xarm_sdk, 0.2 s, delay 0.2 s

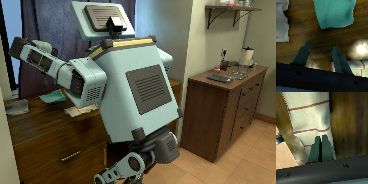R 443 7 852, 0 -1 -100, 100 0 0, 3. L 606 153 931, 21 0 -98, -41 -91 -9, 47. Base. Camera -731 745 1399, 63 -69 -36, -73 -69 4
right.set_servo_cartesian([442.6, 6.6, 852.2, -179.9, 0.5, 90.3])
right.set_gripper_position(26)
left.set_servo_cartesian([605.9, 152.6, 931.4, -174.8, -10.7, -25.4])
left.set_gripper_position(362)
base.move(0.0, 0.0, 0.0)

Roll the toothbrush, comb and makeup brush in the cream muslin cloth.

right.set_servo_cartesian([440.4, -23.0, 848.5, -179.9, 0.5, 90.2])
right.set_gripper_position(557)
left.set_servo_cartesian([569.3, 144.1, 907.8, -175.7, -7.1, -39.8])
left.set_gripper_position(587)
base.move(0.0, 0.1, 0.0)
